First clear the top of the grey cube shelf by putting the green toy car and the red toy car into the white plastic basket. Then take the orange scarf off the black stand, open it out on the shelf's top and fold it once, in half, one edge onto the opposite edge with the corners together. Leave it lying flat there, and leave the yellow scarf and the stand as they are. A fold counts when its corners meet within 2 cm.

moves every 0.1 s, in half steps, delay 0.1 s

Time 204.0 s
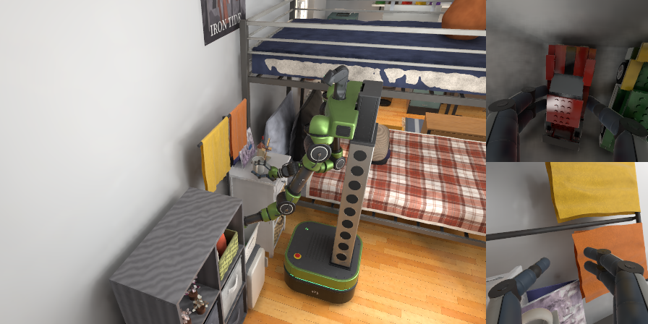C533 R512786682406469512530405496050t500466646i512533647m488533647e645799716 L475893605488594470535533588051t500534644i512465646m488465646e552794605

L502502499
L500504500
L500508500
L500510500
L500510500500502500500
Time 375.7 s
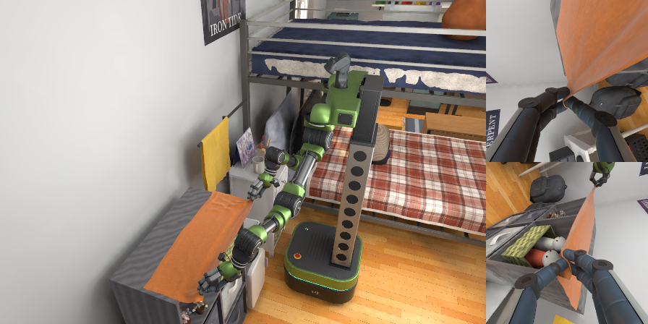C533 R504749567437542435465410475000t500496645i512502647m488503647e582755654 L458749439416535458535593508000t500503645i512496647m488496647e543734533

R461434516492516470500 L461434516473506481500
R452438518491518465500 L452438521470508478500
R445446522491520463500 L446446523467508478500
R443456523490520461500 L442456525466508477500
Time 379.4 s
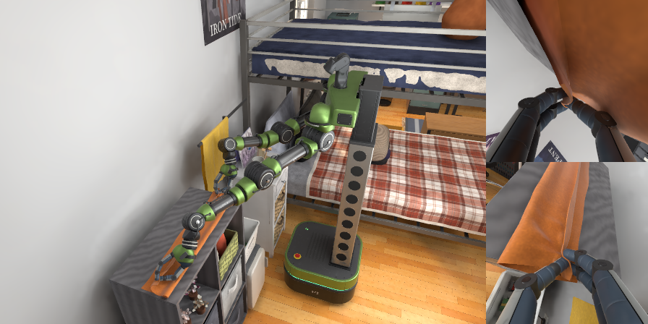C533 R463752582451568445416447509000t500496644i512503647m488503648e550714659 L417752453424539448564562455000t500502645i512495647m488496647e515710545

R504494502t500478501i500522499m500523499 L512490508498506507500t500524500i500480499m500483499
R504492502501500502500t500474502m500521499 L505484506498500510500t500525501i500476500m500480500
R502490506501500504500t500476503i500522501m500522501 L501484507496496511500t500526502i500479501m500477501
R495488507501500507500t500488501i500511501m500511501 L492484509496496514500t500511501i500490501m500487501
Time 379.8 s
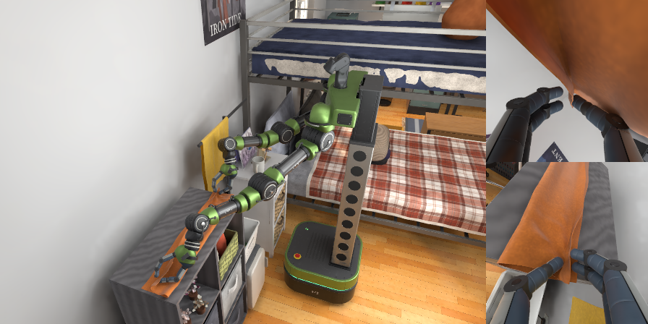C533 R463752582451568445416446509027t500477645i512521646m488521646e550713659 L418751454421536450560564452027t500523645i512477646m488481646e518721547

R488488511504500510500t500496500m500505500 L485484510496498517500t500504500i500497500m500494500
R481486512503500513500i500501500 L478482511497500521500t500499500m500499500
R477486513506500516500 L475484514499504523500i500501500
R477482513505500517500t500501500 L476482515498504525500
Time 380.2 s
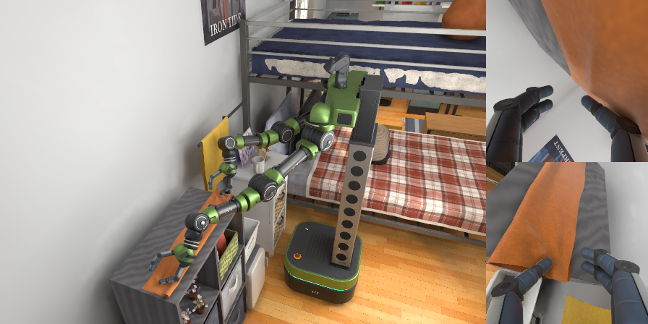C533 R460750583447566447419441508041t500470645i512528647m488528646e550712659 L414748455419527448553569452041t500530645i512471646m488472646e518722548

R479476513506500516500 L478476514498504525500
R485464510505500514500 L484466512503502519500
R494450508506500513500 L491452508508500509500
R511434501505500512500 L507434502516496497500
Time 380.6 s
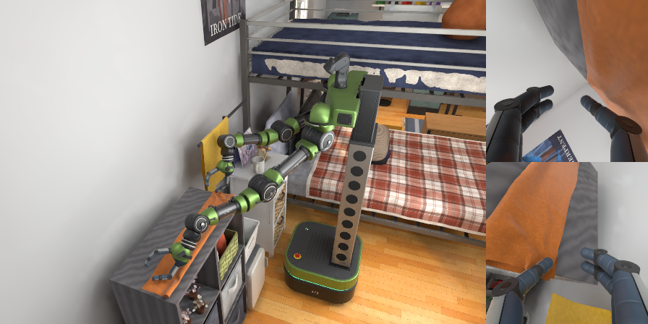C533 R456746585441563449425434505041t500471645i512528646m488528646e549711659 L409744457415516450543576451040t500529645i512472647m488472646e517722548

R527420495505500512500 L524418497520492490500
R546410486504500510500 L548406487519494491500
R562406480504502510500 L567406479514496498500
R578408474504502510500 L583412473508500506500
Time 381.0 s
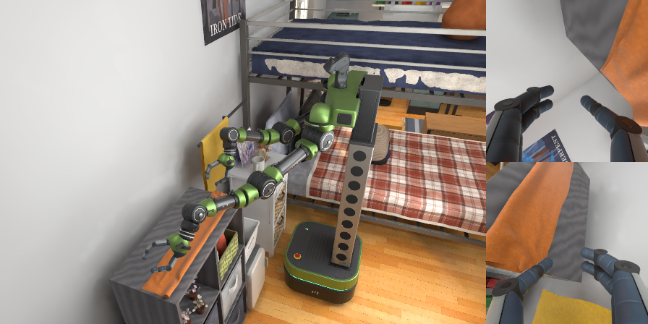C533 R460732584437560450429429503041t500471645i512528646m488528646e552715656 L413731456418525449548579461040t500529645i512472647m488472646e518718545

R590418469505500512500 L590420469505500509500
R591432468502500511500 L591432470502502509500
R587448472501500510500 L586446470501500507500
R571466478497502508500 L570464476501500504500
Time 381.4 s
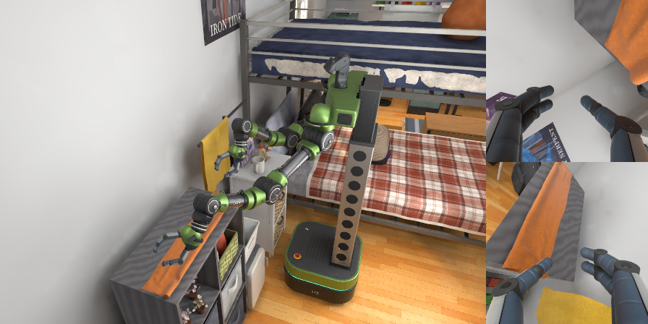C533 R474719578433557452434425502040t500471645i512528646m488528646e558721650 L428718450417523450544582464040t500529645i512472647m488472646e525724541

R551478485492504507500 L549476483
R529490491 L530488492
L514494498
R506496500
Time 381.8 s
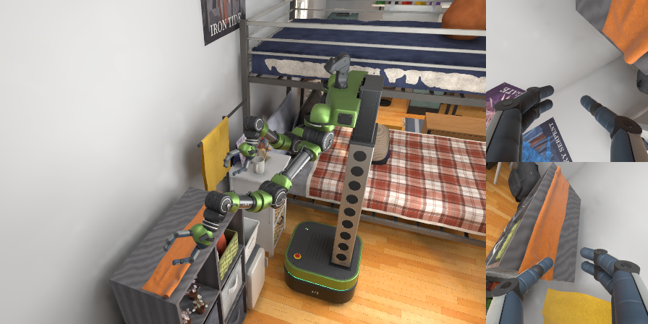C533 R482715576431553451437423506040t500471645i512528646m488528646e562725649 L436715447416522450543583464040t500529645i512472647m488472646e528726539

hold
hold
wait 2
R500500500
hold
